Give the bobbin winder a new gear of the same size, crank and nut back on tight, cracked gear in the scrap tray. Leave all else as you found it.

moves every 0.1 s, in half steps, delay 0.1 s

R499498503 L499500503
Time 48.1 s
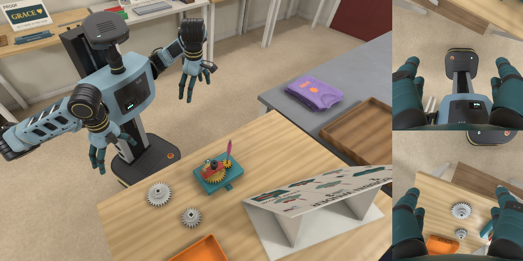C548 R428635349500600500558500582112t519434631i519566631m481566631r481434631e360615349 L494622415500600500443500418112t519566631i519434631m481434631r481566631e493602483

R499496503 L499496503
R499488503e502490499 L499488503e499490498
R499476503e502478499 L500478504e500478500
R500464504e502464499 L500466504e503466501
R500454504e502454499 L500454504e502456499
R500444504e503446501 L499442503e498448496
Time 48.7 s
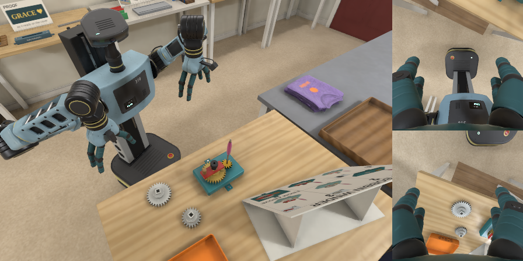C548 R428631349500600501558500582112t519434631i519566631m481566631r481434631e361612349 L494619415500600500442500418112t519566631i519434631m481434631r481566631e493599483

R501434502e505440502 L499434503e493444494
R499438503e505442502 L499438503e496446495
R499442503e503446501 L499444503e498448496
R499448503e502448499 L499448503e499450498
R499446503e502448499 L499448503e499450498
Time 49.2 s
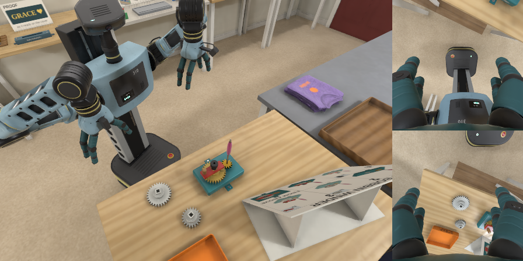C548 R428618350500600501558500582112t519434631i519566631m481566631r481434631e361600349 L493606415500600500442500418112t519566631i519434631m481434631r481566631e492587482

R499446503e503448501 L499446503e499450498
R499448503e502448499 L500448504e500450500
R499448503e502448499 L500448504e500450500
R500450504e502450499 L500450504e502450499
R500448504e502448499 L499448503e501450497
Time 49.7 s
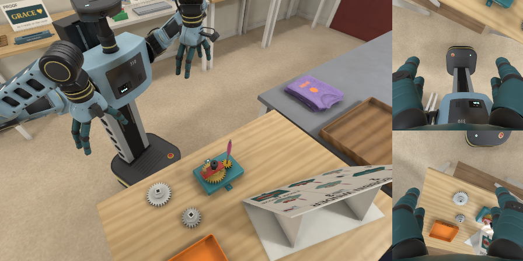C548 R428607349500600501558500582112t519434631i519566631m481566631r481434631e361589349 L493594415500600500442500418112t519566631i519434631m481434631r481566631e492576482

R499446503e502446499 L499448503e501450497
R499446503e502446499 L499448503e499448498
R499446503e502448499 L500448504e500448500
R500446504e503448501 L500446504e499448498
R500448504e502448499 L500448504e499450498
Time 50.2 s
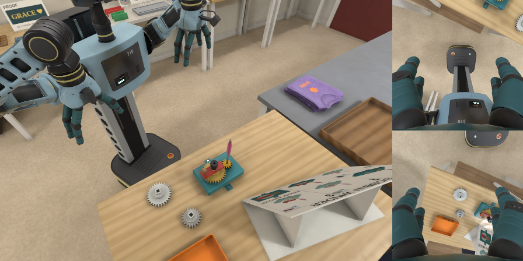C548 R428595349500600501558500582112t519434631i519566631m481566631r481434631e361577349 L493583415500600500442500418112t519566631i519434631m481434631r481566631e492564482

R502450504e502448499 L499450503e501452497
R501448502e502448499 L499450503e501450497
R499446503e502448499 L499448503e499448498
R499450503e500450500 L500450504e500450500
R499458503e499454498 L500458504e505454502
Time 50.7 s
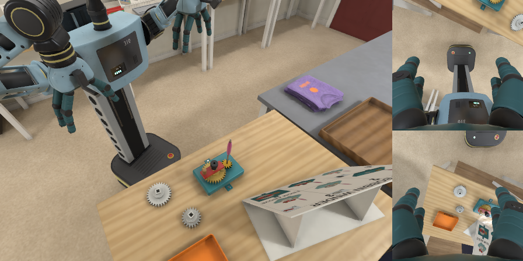C548 R428584349500600501558500582112t519434631i519566631m481566631r481434631e361566349 L493572415500600500442500418112t519566631i519434631m481434631r481566631e492553482

R500470504e497464499 L500470504e508464503
hold
hold
R499496503
hold
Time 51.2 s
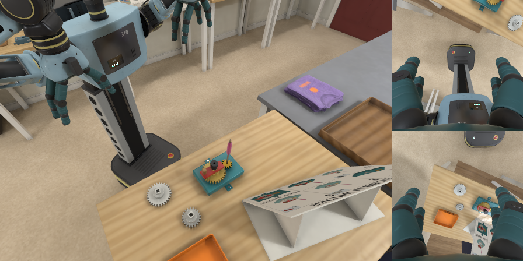C548 R428579350500600500558500582112t519434631i519566631m481566631r481434631e360559349 L494566415500600500443500418112t519566631i519434631m481434631r481566631e493546483

hold
hold
B502499500
B509496500
B521492500
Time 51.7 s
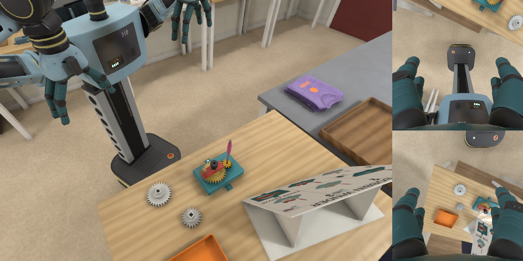C548 R428578349500600500558500582112t519434631i519566631m481566631r481434631e361559348 L494566415500600500442500418112t519566631i519434631m481434631r481566631e493546483

B533487500
B542483500
B548480500
B549480500
B546481500
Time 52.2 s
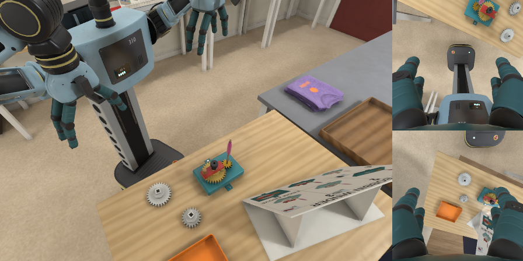C548 R441579330500600501558500582112t519434631i519566631m481566631r481434631e371559332 L506566396500600500442500418112t519566631i519434631m481434631r481566631e503546467

B540484500
B531488500
B519493500
hold
hold
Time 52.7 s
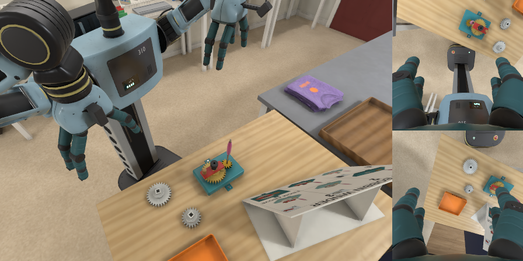C548 R450579315500600501558499582112t519434631i519566631m481566631r481434631e382559315 L516566381500600501442500418112t519566631i519434631m481434631r481566631e514546450

L495496509
hold
hold
hold
hold
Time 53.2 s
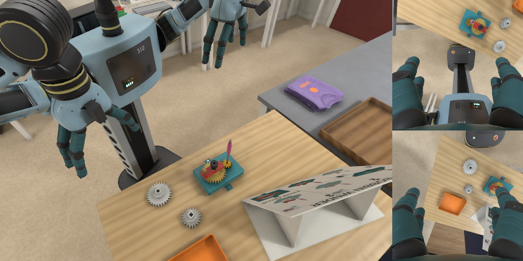C548 R450578316500600501558500582112t519434631i519566631m481566631r481434631e382559315 L515566381500600500442500418112t519566631i519434631m481434631r481566631e514546449

hold
R516516517501494502500t500502500i500498500m500498500r500502500
R538538528502490506500t500512500i500488500m500488500r500512500
R561560537506484508500
R572570544506482508500t500511500i500489500m500489500r500511500 L503502501
